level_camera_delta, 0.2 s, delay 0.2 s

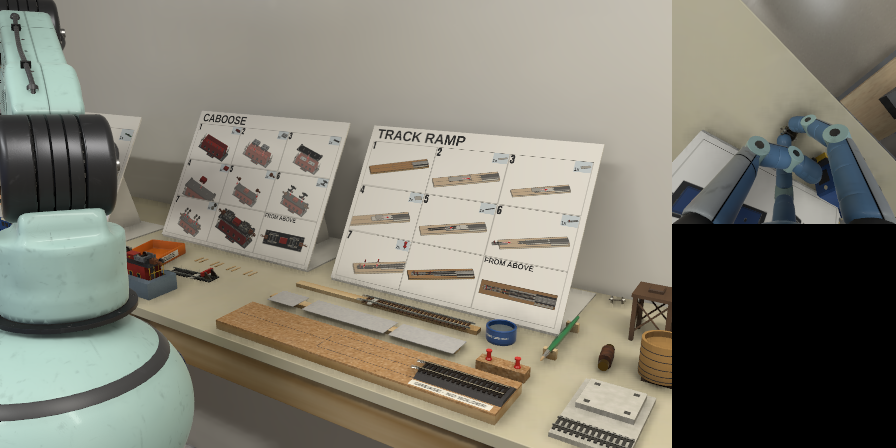R -620 435 1305, 3 100 5, -91 0 41, 23, tips 0 29 102, 13 7 147, -13 8 146. Base. Camera 451, -1 29 96, 100 2 0

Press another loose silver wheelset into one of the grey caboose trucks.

R499499497499500500505t500500500i508503502m500500500 B500500500
